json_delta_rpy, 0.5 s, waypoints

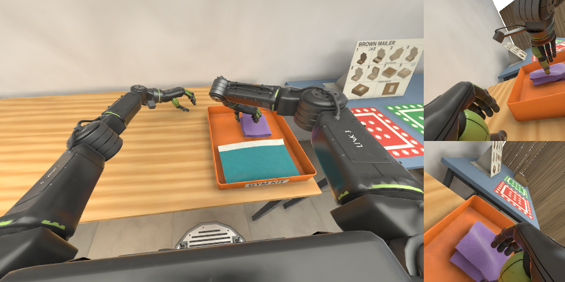R 574 -209 72, 7 -17 -98, 4 -98 17, 54, tips 15 12 125, 21 82 126, 4 82 126, -12 82 122, -27 84 109. L 669 50 86, 4 -58 -81, -40 74 -54, 31, tips 15 -24 124, 21 -70 125, 4 -70 125, -13 -70 122, -28 -73 109. Base. Head -5 52. Camera 99 -6 528, 61 -5 -79, -9 -100 0

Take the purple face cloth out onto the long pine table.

{"right": {"position": {"x": 0.1, "y": 0.7, "z": -3.1}, "rotation": {"roll": 0.0, "pitch": 0.0, "yaw": -3.4}, "thumb": {"thumb_x": 0.1, "thumb_y": 0.4, "thumb_z": 0.0}, "index": {"index_x": 0.1, "index_y": 0.3, "index_z": 0.0}, "middle": {"middle_x": 0.0, "middle_y": 0.2, "middle_z": 0.0}, "ring": {"ring_x": 0.0, "ring_y": -0.5, "ring_z": 0.0}, "little": {"little_x": 0.0, "little_y": -0.4, "little_z": 0.0}}, "left": {"position": {"x": -0.3, "y": -1.0, "z": 0.1}, "rotation": {"roll": -0.1, "pitch": 0.1, "yaw": 0.1}, "thumb": {"thumb_x": 0.0, "thumb_y": 1.1, "thumb_z": -0.4}, "index": {"index_x": 0.0, "index_y": 0.5, "index_z": 0.2}, "middle": {"middle_x": 0.0, "middle_y": -0.6, "middle_z": 0.0}, "ring": {"ring_x": 0.0, "ring_y": -0.6, "ring_z": 0.1}, "little": {"little_x": 0.1, "little_y": -1.4, "little_z": 0.0}}, "base": {"forward": 0.0, "left": 0.4, "turn_left": 0.0}}
